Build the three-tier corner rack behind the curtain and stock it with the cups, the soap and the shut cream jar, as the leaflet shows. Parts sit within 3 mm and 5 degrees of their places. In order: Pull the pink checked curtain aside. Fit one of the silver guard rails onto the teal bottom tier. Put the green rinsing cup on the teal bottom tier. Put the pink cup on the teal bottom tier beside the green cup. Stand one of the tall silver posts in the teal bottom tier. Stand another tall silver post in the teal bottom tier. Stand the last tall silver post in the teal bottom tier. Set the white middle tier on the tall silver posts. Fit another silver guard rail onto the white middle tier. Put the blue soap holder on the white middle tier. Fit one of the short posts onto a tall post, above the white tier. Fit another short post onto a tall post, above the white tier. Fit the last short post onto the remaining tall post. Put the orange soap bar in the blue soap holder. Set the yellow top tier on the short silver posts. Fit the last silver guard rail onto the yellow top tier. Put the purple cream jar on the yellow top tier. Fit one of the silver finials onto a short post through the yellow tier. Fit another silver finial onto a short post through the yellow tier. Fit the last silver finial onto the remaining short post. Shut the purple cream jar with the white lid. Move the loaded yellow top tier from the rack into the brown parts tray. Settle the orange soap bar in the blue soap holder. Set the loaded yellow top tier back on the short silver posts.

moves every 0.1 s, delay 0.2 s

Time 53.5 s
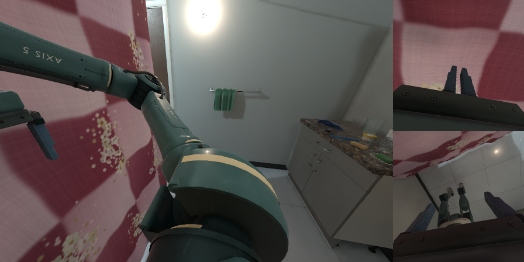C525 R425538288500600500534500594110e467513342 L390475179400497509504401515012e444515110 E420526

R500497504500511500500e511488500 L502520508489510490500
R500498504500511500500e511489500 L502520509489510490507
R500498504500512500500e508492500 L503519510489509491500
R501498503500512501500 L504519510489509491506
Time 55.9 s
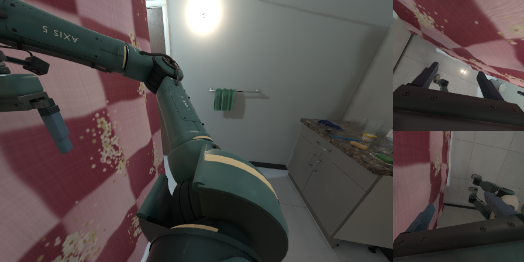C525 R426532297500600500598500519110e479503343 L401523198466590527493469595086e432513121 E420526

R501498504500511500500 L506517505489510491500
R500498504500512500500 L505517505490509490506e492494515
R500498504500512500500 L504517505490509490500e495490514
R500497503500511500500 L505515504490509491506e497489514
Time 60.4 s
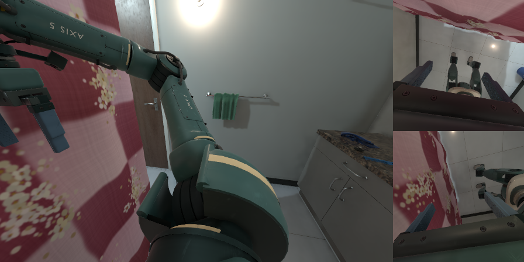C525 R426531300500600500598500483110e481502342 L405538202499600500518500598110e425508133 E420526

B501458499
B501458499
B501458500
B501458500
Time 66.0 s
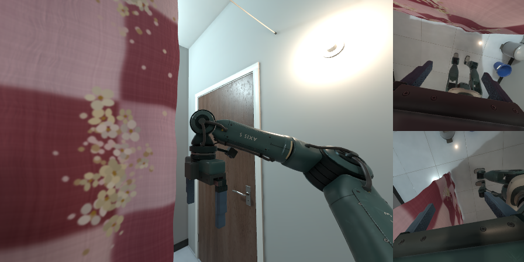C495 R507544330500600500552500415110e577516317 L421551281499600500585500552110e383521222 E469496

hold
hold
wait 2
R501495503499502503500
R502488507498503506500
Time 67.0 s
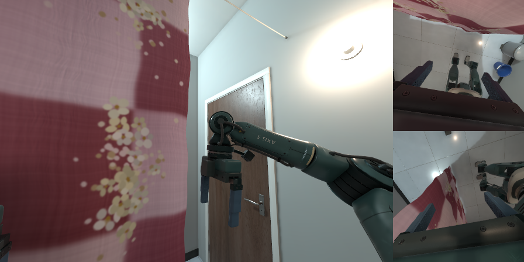C494 R513539334489599497543502410110e582517314 L423552284499600500588500548110e383522227 E471494

R503474516496507515500
R503473516496508514500
R503473516496508514500
R502472516496507515500e502498497
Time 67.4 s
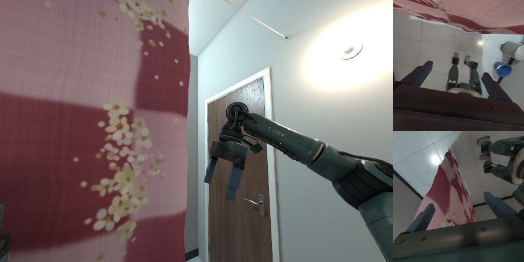C494 R514528340467594494532505405110e585519314 L423552284499600501588500548110e383522227 E471494

R502473516496507515500
R504473515496508514500
R504473515496508514500
R504473516496507515500
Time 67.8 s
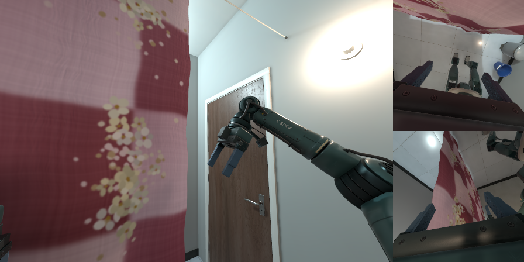C494 R515516347447584493520505402110e586519313 L423552284499600500588500548110e383522227 E471494

R504475518496507515500
R503475519496507515500
R500475518497506515500
R496475516498505515500
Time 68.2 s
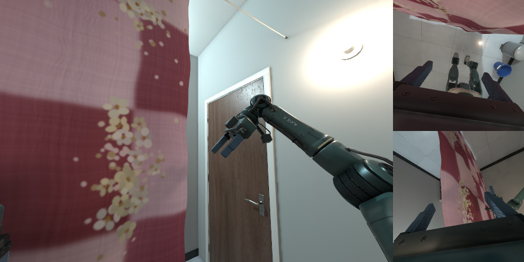C494 R517504355429571495509502400110e585519313 L423552284499600501588500548110e383522227 E471494

R492475514498503516500
R490475513499501517500
R488475514500501517500
R487475514500501517500
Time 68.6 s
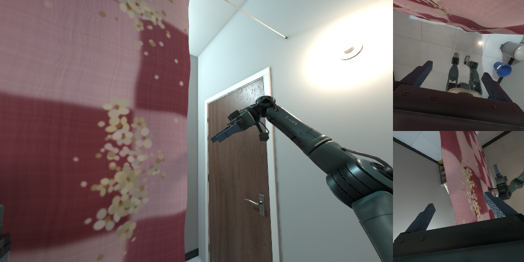C494 R515493361415552497503499400110e583519315 L423552284499600501588500548110e383522227 E471494

R487475514500501517500
R488475514500501517500
R489476514500500517500e492501505
R489476514499500517500e492501505
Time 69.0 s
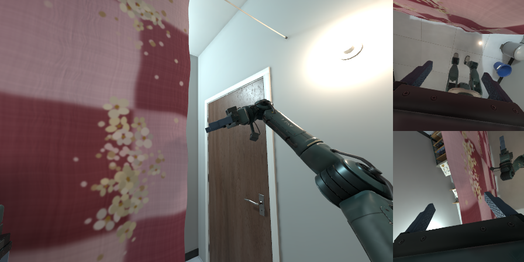C494 R510483367405530498502500400110e579519317 L423552284499600501588500548110e383522227 E471494

R489476513499501517500e491503506
R487477512499501517500e490505506
R484479508500500516500
R479481503500499513500
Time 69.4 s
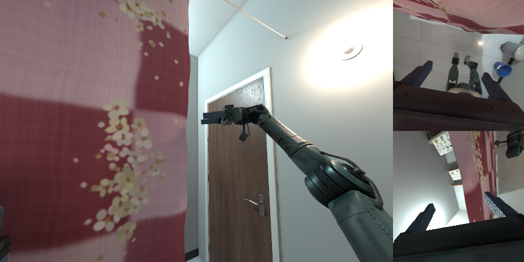C494 R505473373400506498502499400110e575520320 L423552284499600500587500548110e383522227 E471494

R472487497500498508500
R465493491500496503500
R461495486500495500500
R461496484500495500500
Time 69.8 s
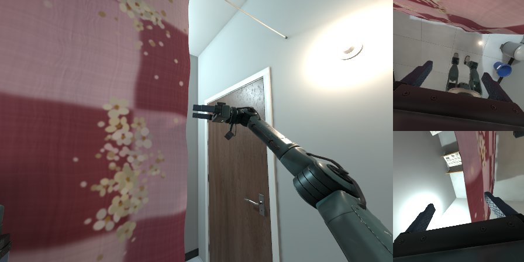C494 R495466373401490496504500400110e570521322 L423552284499600500588500548110e383522227 E471494

R468496485500496500500
R477498488500497500500
R488498494
R496500498
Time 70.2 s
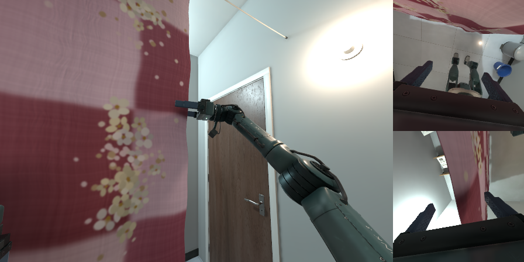C494 R481464367401491489511500401110e562520323 L423552284499600500588500548110e383522227 E471494

hold
R501500500500500500460
R500500500500500500460
R500500500500500500460
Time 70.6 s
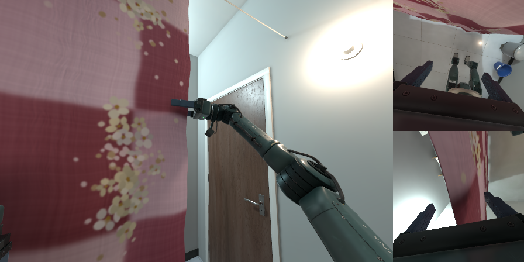C494 R479464366401490489511500401110e561519323 L423552284499600500588500548110e383522227 E471494

R500500500500500500460
R500500500500500500460
R500500500500500500460
R500500500500500500460
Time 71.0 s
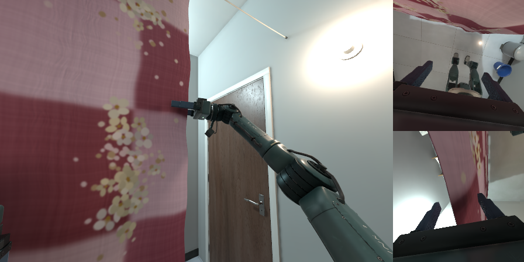C494 R479464366401490489511500401078e561519323 L423552284499600500588500548110e383522227 E471494

R500500500500500500460
R500500500500500500460
R500500500500500500460
R500500500500500500463
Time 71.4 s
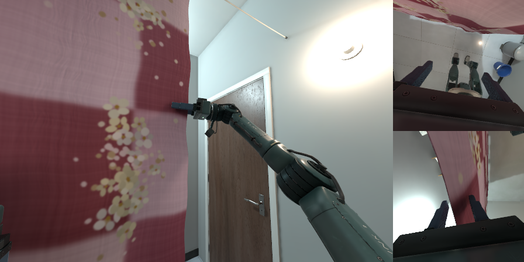C494 R479464366401490489512500401042e561519323 L423552284499600500588500548110e383522227 E471494

hold
hold
hold
hold
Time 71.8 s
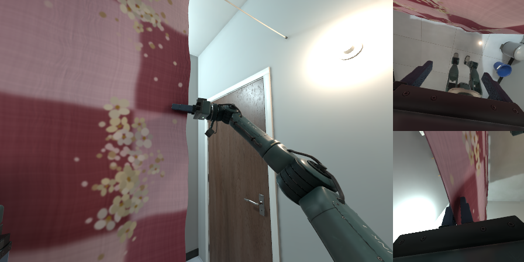C494 R479464366401490489512500401006e561519323 L423552284499600500588500548110e383522227 E471494

hold
hold
hold
hold
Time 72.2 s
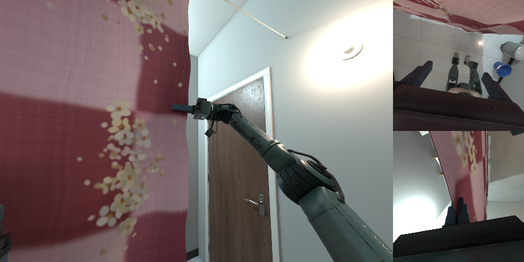C494 R479464366401490489512500401002e561519324 L423552284499600500588500548110e383522227 E471494

hold
hold
hold
hold
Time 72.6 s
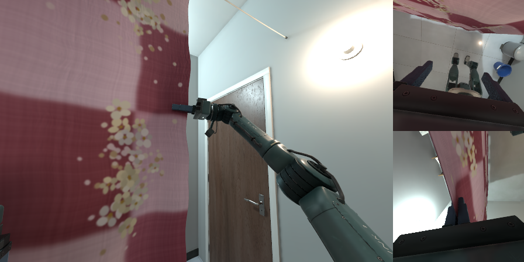C494 R479464366401490489512500401002e561519324 L423552284499600500588500548110e383522227 E471494

hold
hold
hold
hold
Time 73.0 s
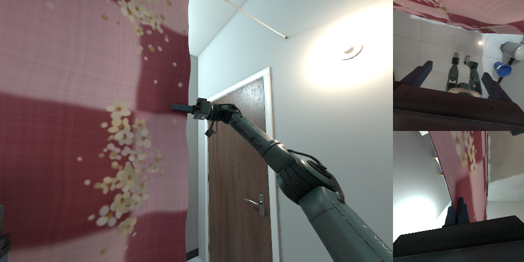C494 R479464366401490489512500401002e561519324 L423552284499600500588500548110e383522227 E471494

hold
R499500499
R497500498
R495500498
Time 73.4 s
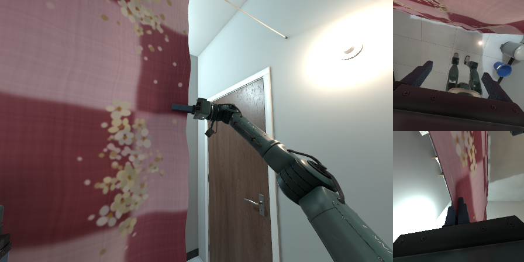C494 R479464366401490489512500401002e561519323 L423552284499600500588500548110e383522227 E471494

R495500498
R495501497
R495500496
R495500497
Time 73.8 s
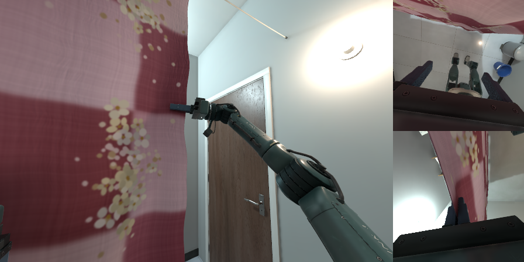C494 R477464365401490489511500401002e560519324 L423552284499600500588500548110e383522227 E471494

R494500497
R494500497
R494500497
R495499497
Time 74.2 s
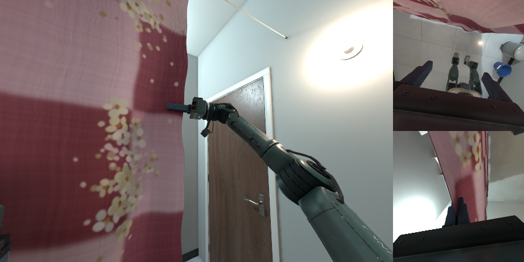C494 R474464364401490489511500401002e560520324 L423552284499600500588500548110e383522227 E471494

R494500497
R494500497
R494500497
R495499497
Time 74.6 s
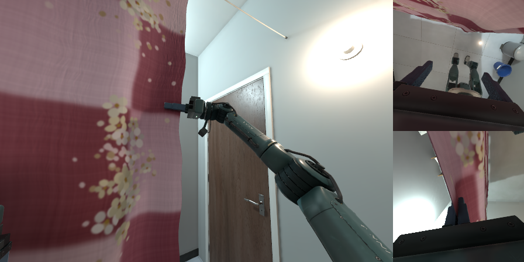C494 R472464362401490489511500401002e560519324 L423552284499600500588500548110e383522227 E471494

R495499497
R495500497
R494500497
R495500497
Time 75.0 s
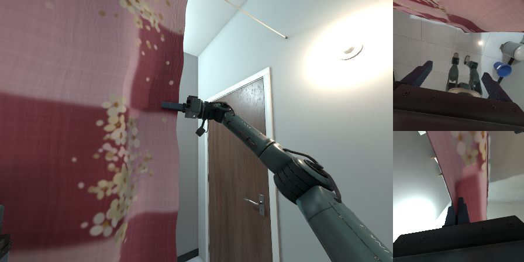C494 R470464361401490489511500401002e559519324 L423552284499600500588500548110e383522227 E471494

R495500496
R495500497
R495500497
R495500497
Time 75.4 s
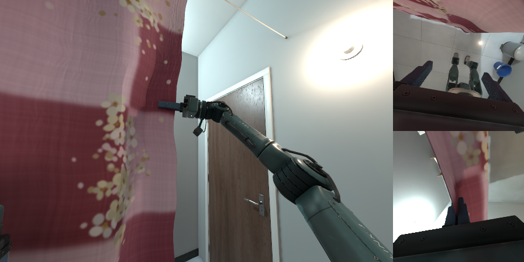C494 R468463360401490489511500401002e559519324 L423552284499600500588500548110e383522227 E471494

R495500497
R495500497e501497498
R495500497
R495500497
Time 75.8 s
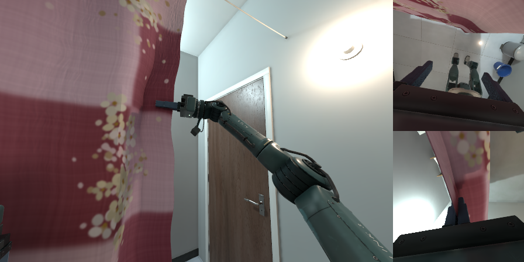C494 R466463359401490489511500401002e558519324 L423552284499600500588500548110e383522227 E471494

R495501497
R494501497
R494500497
R494500497
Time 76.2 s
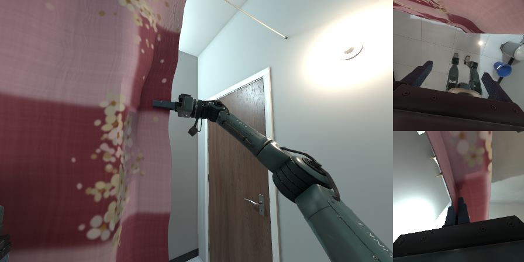C494 R464464358401490489511500401002e558518323 L423552284499600500588500548110e383522227 E471494

R494501497
R494501497
R494501498
R494501498
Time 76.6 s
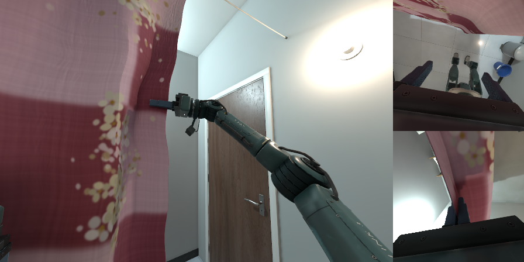C494 R462463356401490489511500401002e557518323 L423552284499600500588500548110e383522227 E471494

R494501497
R494502497
R493502497
R493502497
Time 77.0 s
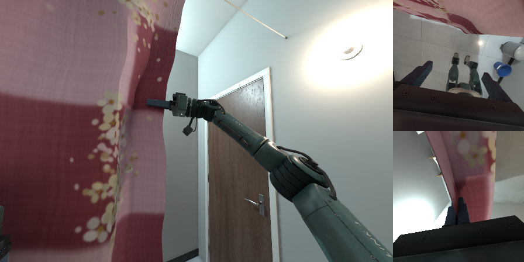C494 R459463355401490489511500401002e556518323 L423552284499600500588500548110e383522227 E471494

R493502497
R493502497
R493502497
R493502497
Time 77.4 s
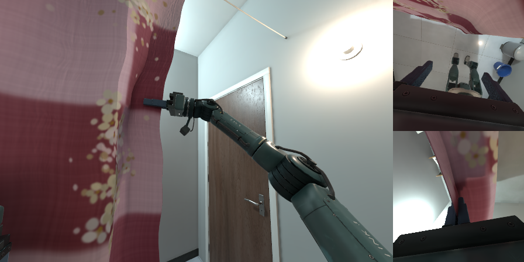C494 R457463354401490489511500401002e555517323 L423552284499600501588500548110e383522227 E471494

R493502497
R492503497
R492503497
R492503497
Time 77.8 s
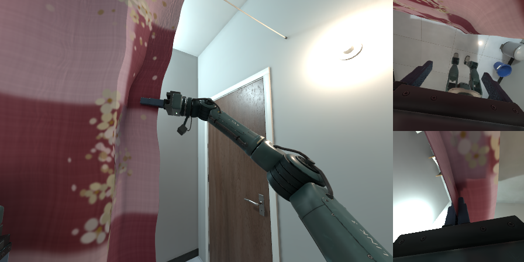C494 R455463353401490489511500401002e554517323 L423552284499600501588500548110e383522227 E471494

R492504497
R492504497
R492504497
R492505497
